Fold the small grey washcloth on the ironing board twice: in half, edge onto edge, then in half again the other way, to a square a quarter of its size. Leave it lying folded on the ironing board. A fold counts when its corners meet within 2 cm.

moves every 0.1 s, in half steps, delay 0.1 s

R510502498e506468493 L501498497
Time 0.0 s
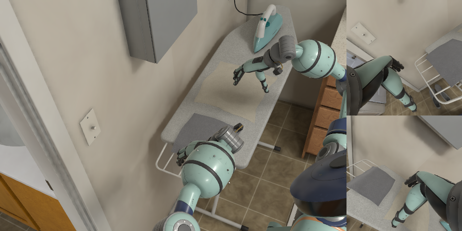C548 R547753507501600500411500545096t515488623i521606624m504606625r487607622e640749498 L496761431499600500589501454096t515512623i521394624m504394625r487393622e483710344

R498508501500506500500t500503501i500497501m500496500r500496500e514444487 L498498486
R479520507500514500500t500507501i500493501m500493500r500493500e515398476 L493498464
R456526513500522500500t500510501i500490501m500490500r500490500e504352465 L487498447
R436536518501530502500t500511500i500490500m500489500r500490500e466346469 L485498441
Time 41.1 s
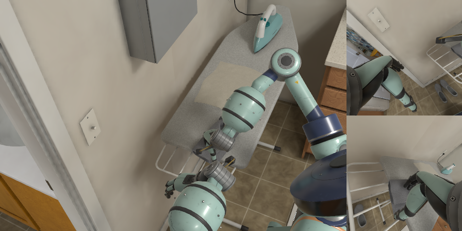C548 R508797467500600500481500598076t515501624i521592625m504592625r487592621e573712487 L486761402499600500589501454096t515512623i521394624m504394625r487393622e477713313

R513436490e514484496
R512432523e533494509
R517456563499502498500e546510525
R521486591499504498500e554528537
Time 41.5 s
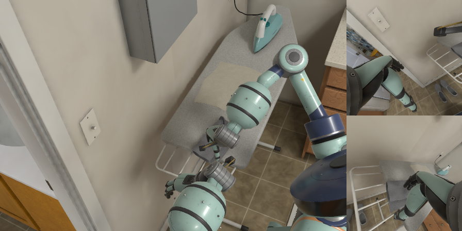C548 R510787464500600501481499598076t515501624i521592625m504592625r487592621e578707486 L486761401499600501589501454096t515512623i521394624m504394625r487393622e477713313

R521502607498504501500e553540540
R523508610500504500500e550540534
R525508609e546530523
R526506607501504502500e539530520
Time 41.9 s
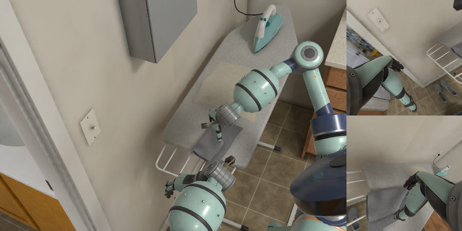C548 R515785486501600499484501599076t515501624i521592625m504592625r487592621e593713494 L486761402499600500589501454096t515512623i521394624m504394625r487393622e477713313

R524506597501504502500e528530518
R521510587500504500500e515528515
R516518570e500524511
R511524550e491520509
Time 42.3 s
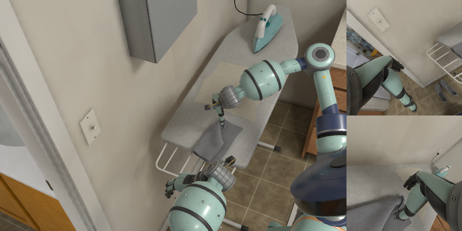C548 R519787507500600499486501599076t515501624i521592625m504592625r487592621e605719498 L487761402499600501589501454096t515512623i521394624m504394625r487393622e477713313

R507532525
R505534506
R504522500
hold
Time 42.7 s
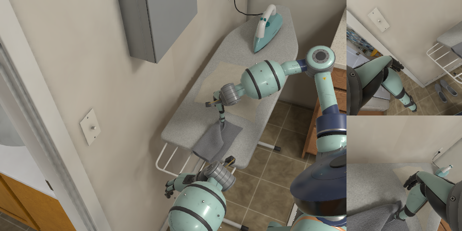C548 R520794514500600499486501599076t515501624i521592625m504592625r487592621e606723500 L486761402499600500589501454096t515512623i521394624m504394625r487393622e477713313

hold
hold
R504514494
R505530491
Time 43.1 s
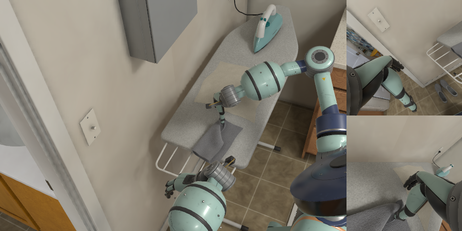C548 R520795514500600499487501599076t515501624i521592625m504592625r487592621e606724500 L486761402499600500589501454096t515512623i521394624m504394625r487393622e477713313

R503532492
R503524497
R506518499
R513514499
